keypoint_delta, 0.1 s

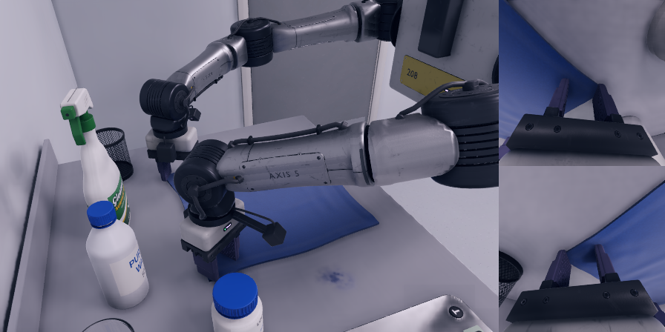R -176 476 694, 0 100 0, 99 0 -17, 42. L -71 477 440, 0 100 0, -58 0 -81, 42. Camera 492, -2 56 83, 100 4 0

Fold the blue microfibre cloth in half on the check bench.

R500501500501500501501501501 L500504501501500499501500499
